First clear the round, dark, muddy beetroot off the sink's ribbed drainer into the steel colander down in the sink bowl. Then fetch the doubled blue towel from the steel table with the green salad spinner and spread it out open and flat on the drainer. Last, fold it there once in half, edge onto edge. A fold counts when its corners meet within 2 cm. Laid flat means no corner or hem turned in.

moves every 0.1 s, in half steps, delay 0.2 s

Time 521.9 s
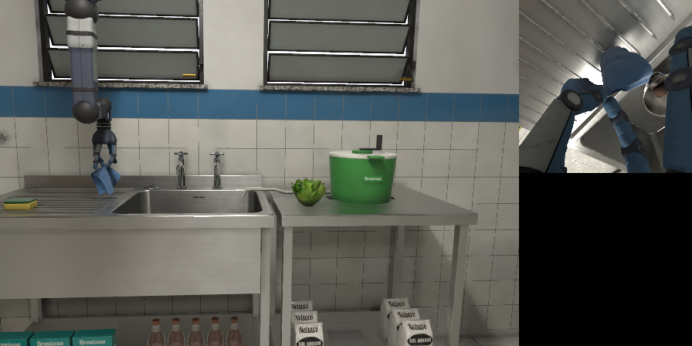C508 R335548651500600500600500496000t500492647i598500642m500507647r410500645e345493586

R599498506501492498500
R599498506501492498500
R597502507499494497500
R588522506499494497500
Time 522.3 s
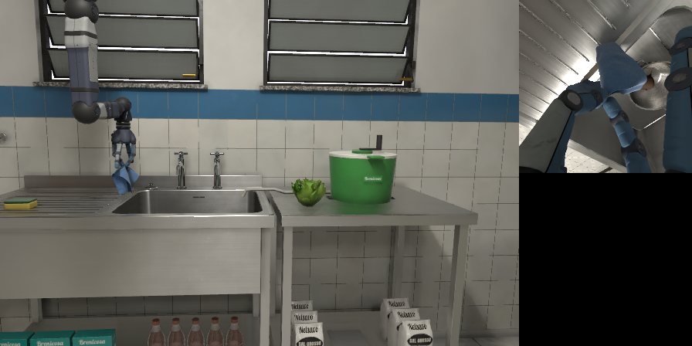C508 R355547652499600500600501502000t500492647i598500642m500507647r410500645e344493586

R576542505501494498500
R545546501502496496500
R517538501504498495500
R504532500506500496500
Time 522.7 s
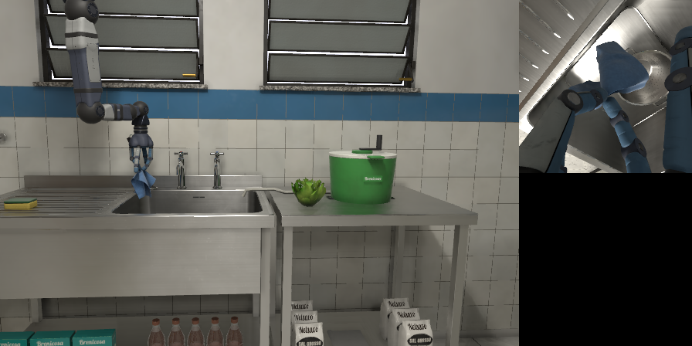C508 R372553653500600500600500506000t500492647i598500642m500507647r410500645e346493591

R504532500505500498500
R502532501507500499500
R501536498503500499500
R501548498495500502500
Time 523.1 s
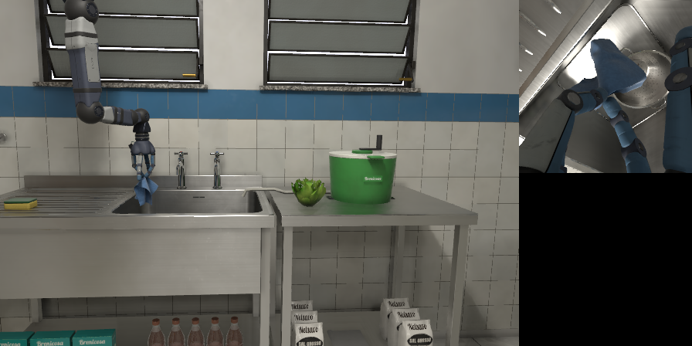C508 R374560654502600503600498507000t500492647i598500642m500507647r410500645e346493590

R503546503490500503500
R502526501
hold
hold
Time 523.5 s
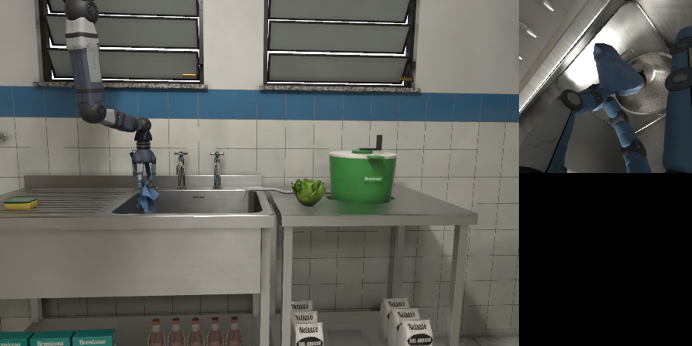C508 R374569654500600500600500507000t500492647i598500642m500507647r410500645e347493593

hold
hold
hold
hold
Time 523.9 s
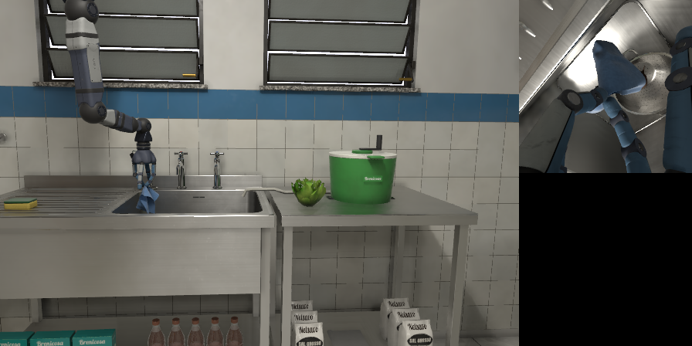C508 R374569653501600500600499507000t500492647i598500642m500507647r410500645e347493594

hold
hold
hold
hold
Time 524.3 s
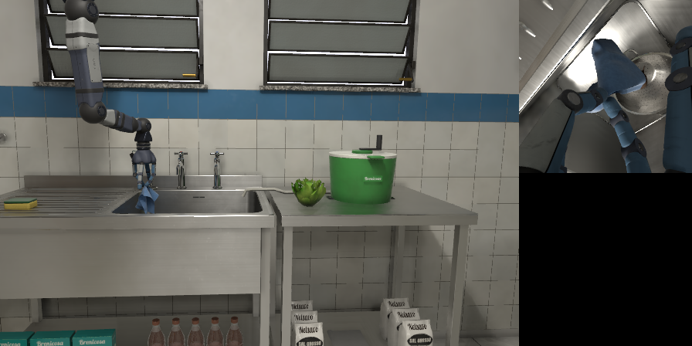C508 R374569653501600500600499507000t500492647i598500642m500507647r410500645e347493593

hold
hold
hold
hold
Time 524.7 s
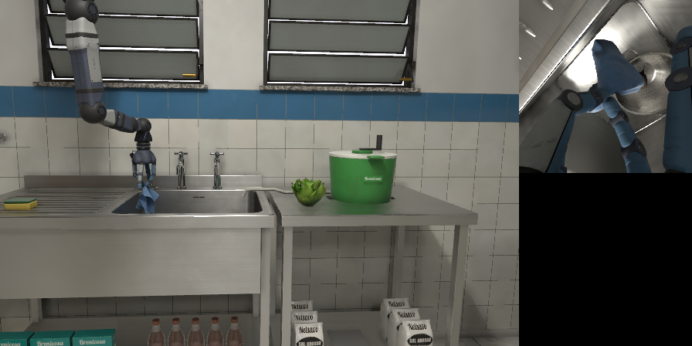C508 R374569653501600500600499507000t500492647i598500642m500507647r410500645e347493593

hold
hold
hold
hold
